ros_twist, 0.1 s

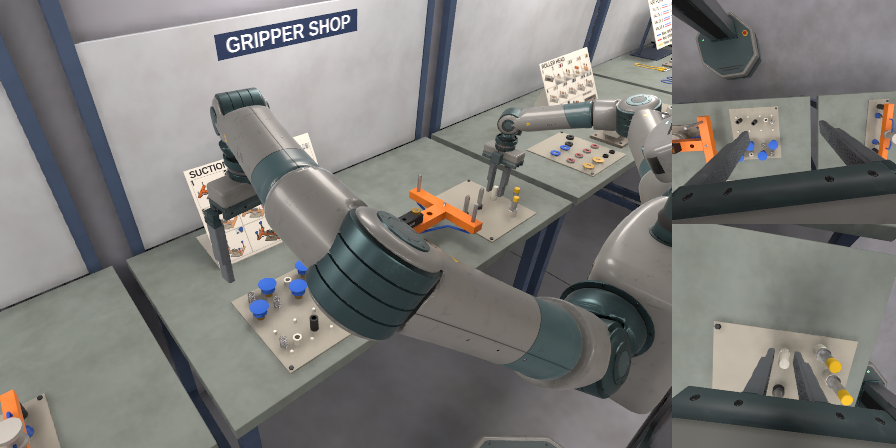R 609 -537 37, 0 0 -100, -100 9 0, 35. L 544 470 376, 0 0 -100, 0 100 0, 128. Base. Camera 9 785 887, 59 -55 -59, -69 -73 -2

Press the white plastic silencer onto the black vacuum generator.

right_twist: {linear: {x: 0.002, y: 0.004, z: -0.002}, angular: {x: 0.00, y: 0.00, z: 0.00}}
right_gripper: {position: 0.000}
left_twist: {linear: {x: 0.000, y: 0.000, z: 0.000}, angular: {x: 0.00, y: 0.00, z: 0.00}}
left_gripper: {position: 0.128}
cmd_vel: {linear: {x: 0.000, y: 0.000}, angular: {z: 0.00}}
